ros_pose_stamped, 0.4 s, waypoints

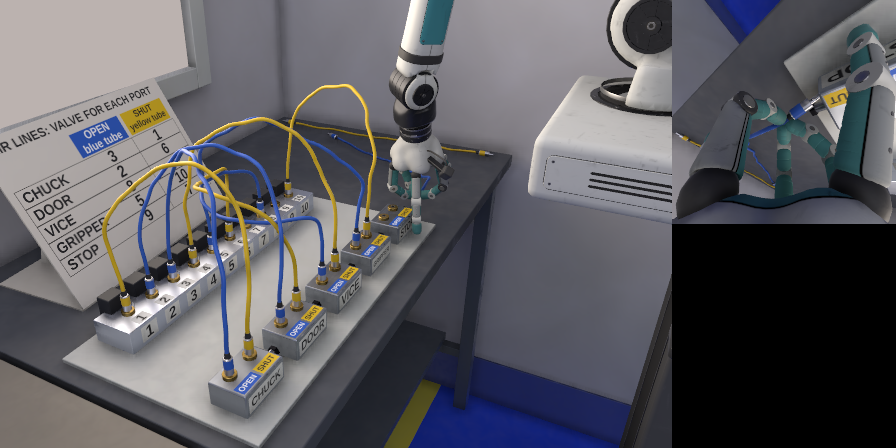R 433 -150 910, 0 -26 -97, 100 3 -1, 3, tips 0 -9 134, 96 -31 142, 6 8 134, -6 8 135, -96 -31 142. Base. Camera 54 900 1442, 42 -77 -47, -88 -47 -1
pose: {position: {x: 0.4329, y: -0.1503, z: 0.9105}, orientation: {x: 0.691, y: 0.712, z: -0.092, w: 0.090}}
gripper: {position: 0.0032}
thumb: {thumb_x: 0.0000, thumb_y: -0.0094, thumb_z: 0.1342}
index: {index_x: 0.0958, index_y: -0.0310, index_z: 0.1416}
middle: {middle_x: 0.0057, middle_y: 0.0078, middle_z: 0.1340}
ring: {ring_x: -0.0057, ring_y: 0.0079, ring_z: 0.1345}
little: {little_x: -0.0957, little_y: -0.0309, little_z: 0.1416}
base: {forward: 0.0000, left: 0.0000, turn_left: 0.000}

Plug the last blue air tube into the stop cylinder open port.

pose: {position: {x: 0.4367, y: -0.1372, z: 0.9285}, orientation: {x: 0.698, y: 0.711, z: -0.056, w: 0.055}}
gripper: {position: 0.0000}
thumb: {thumb_x: 0.0000, thumb_y: -0.0019, thumb_z: 0.1287}
index: {index_x: 0.0911, index_y: -0.0300, index_z: 0.1441}
middle: {middle_x: 0.0017, middle_y: 0.0023, middle_z: 0.1295}
ring: {ring_x: -0.0017, ring_y: 0.0024, ring_z: 0.1295}
little: {little_x: -0.0911, little_y: -0.0296, little_z: 0.1441}
base: {forward: 0.0000, left: 0.0002, turn_left: 0.000}
